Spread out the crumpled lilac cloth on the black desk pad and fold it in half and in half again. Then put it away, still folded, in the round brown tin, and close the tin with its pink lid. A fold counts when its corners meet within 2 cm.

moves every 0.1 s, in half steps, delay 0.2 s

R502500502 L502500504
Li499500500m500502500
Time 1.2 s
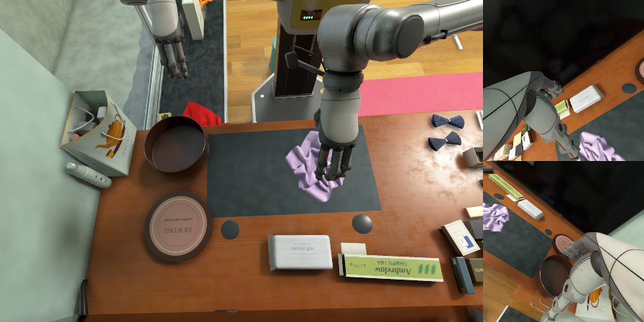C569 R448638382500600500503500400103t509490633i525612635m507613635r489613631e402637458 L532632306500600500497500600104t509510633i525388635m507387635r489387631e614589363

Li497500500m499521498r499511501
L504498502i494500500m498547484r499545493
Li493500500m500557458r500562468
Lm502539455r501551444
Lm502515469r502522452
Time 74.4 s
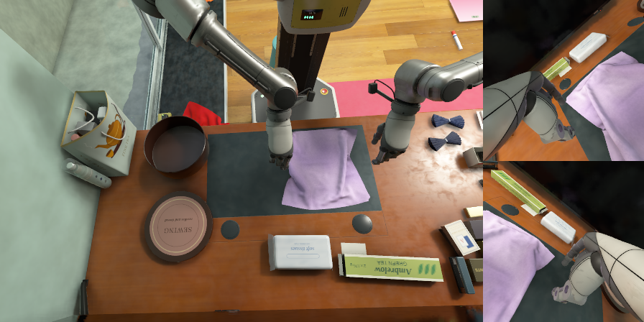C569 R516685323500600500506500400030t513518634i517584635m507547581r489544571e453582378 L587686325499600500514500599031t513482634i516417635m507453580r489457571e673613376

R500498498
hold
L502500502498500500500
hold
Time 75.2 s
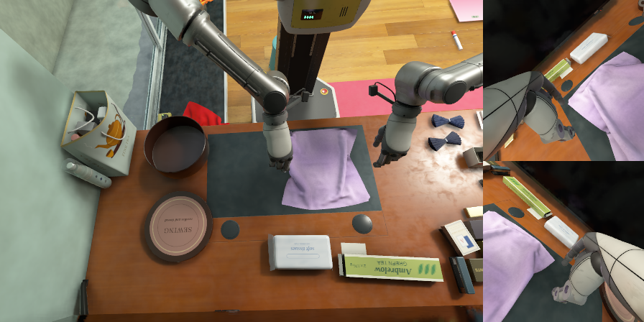C569 R516686321500600500511500401030t513518634i517584635m507547581r489544571e452583378 L587686323500600500513500599031t513482634i516417635m507453580r489457571e672612375

R524550452500520500500 L494552450500478500500
R528562442500522500500e556548448 L492562442500474500500
R528566442498524500500e562556448 L492566440498474500500
R524564452498520500500e548556458 L492566450498478500500
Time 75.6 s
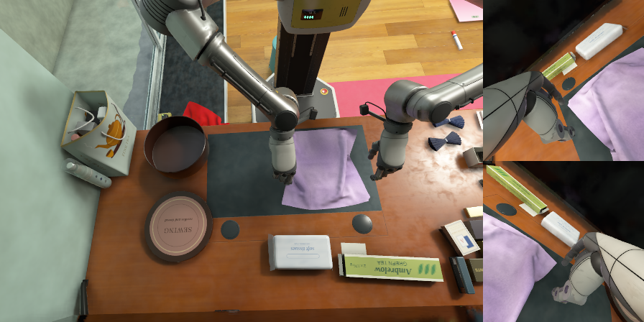C569 R520696310500600501498501400030t513518634i517584635m507547581r489544571e462591368 L585696312500600501498499600031t513482634i516417635m507453580r489457571e664619368

R518558466498514500500e540554466 L494560464498484500500
R510550482498508500500 L498550482498490500500
R506540494498504500500 L500538494
R504528500 L500528500
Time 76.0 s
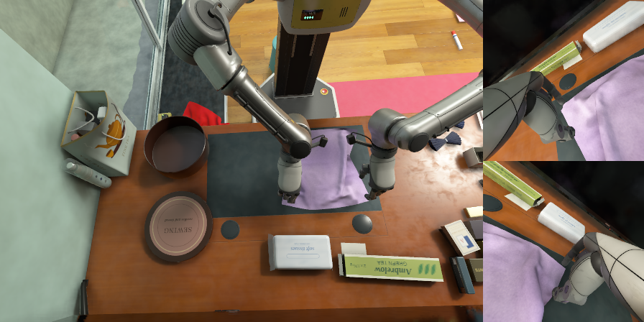C569 R524708302500600501487501401030t513518634i517584635m507547581r489544571e470599361 L583709304500600501486499599031t513482634i516417635m507453580r489457571e656627364

R502516502 L502518502
R500508502
hold
Ri499500500 L502506502
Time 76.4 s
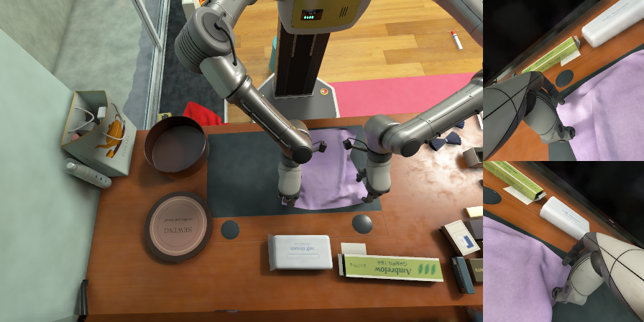C569 R524714302500600500486500401030t513518634i517584635m507547581r489544571e473604359 L583713304500600500485500599031t513482634i516417635m507453580r489457571e655631363

hold
Li500500501
R502504502
R502506502
L504508502
Rt500501500i500498500 Lt500498500i500503500
Rt501504500i501495500 L502508502t501495500i500506500
R500508502
Ri500495500 Lt501495500i500507500
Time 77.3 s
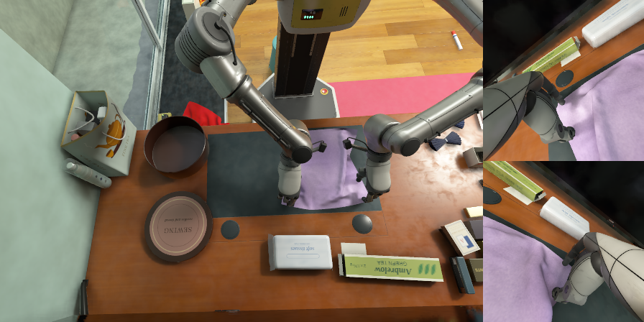C569 R524714302500600500486500401030t513518634i516583635m507547581r489544571e473604359 L583713303500600499485501599031t513482634i516417636m507453580r489457571e654631363

Rt501504500i500495500 Lt501496500i501507500
R502506502 Lt501496500i501508499
Ri500495500 Lt501496500i501508499
Rt500504500i500495500 Lt501496500i500507500
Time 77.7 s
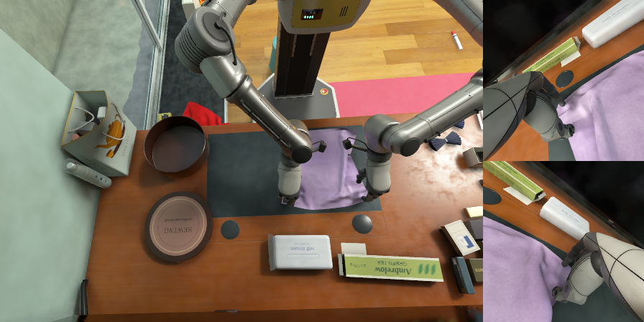C569 R524714302500600500486500401027t514520634i516581635m507547581r489544571e473604359 L583713303500600499485501599024t514477634i516421636m507453580r489457571e654631363

Ri500494500 Lt501496500
Rt500504500i500494500 Lt501495500i500505500
Rt501504500i501493499 Lt501495500i501507500
R500508504t501504500i501493499 Lt501495500i501507500
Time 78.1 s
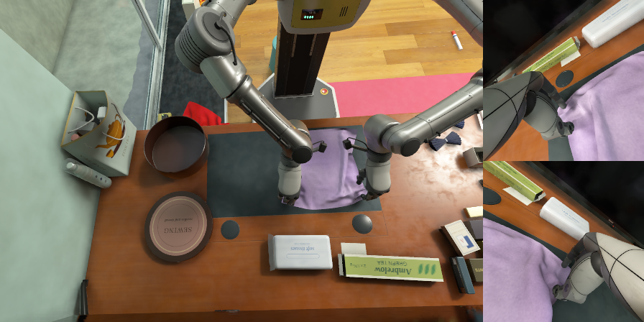C569 R524713302500600500486500401023t514523634i516578636m507547580r489544571e473604359 L583713303500600500485500599017t515473634i516428636m507453580r489457571e654631363

Rt501504500i501493500 Lt501495500i501508499
Ri500496500 Lt501496500i501509499
Rt501504500i500496500 L502508504t501496500i501508499
Rt501504500i500494500 Lt501495500i501506500
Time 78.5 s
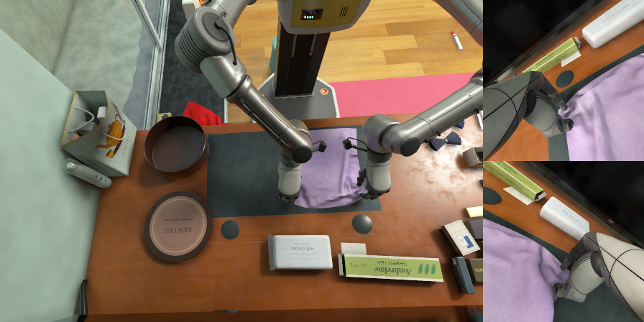C569 R524713302500600500486500401016t515526634i517571636m507547580r489544571e473604359 L583713303500600499485501599007t516467634i517434636m507453580r489457571e654631363

Rt501505500 Li501505500
Rt501505500i501493500 Lt501495500i501505500
R502508504t501504500i501492499 Lt501495500i501506499
Rt501504500i501491499 L502510504t501495500i501507498
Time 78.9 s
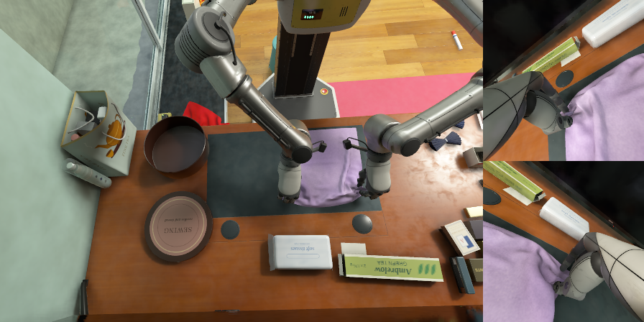C569 R524713301500600499486500401011t515530634i516568636m507547581r489544571e473604359 L583713303500600500485500599000t516462634i518441636m507453580r489457571e654631363

Rt501504500i501491499 Lt501494500
Rt501504500i501493499 L502508502t501492497i501509497
Rt501504500i501493499 Lt503476490i504525489m500500497r500499498
Rt501504500 Lt505462480i508539477r500500497
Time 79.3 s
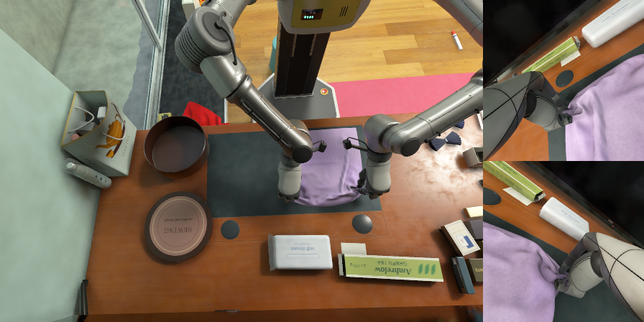C569 R524713302500600500486500401002t516535634i517560636m507547581r489544571e473604359 L583713304500600500485500599000t517459635i518443636m507453580r489457571e654631363

Rt501505500i501496499 Lt506457476i509543473m500500496r500500497
Rt501505500i501496499 Lt506457476m500500497r500500497
Rt500501500 Lt506457476m500500497r500500497
R500506500 L504510502t506457476m500500497r500500497
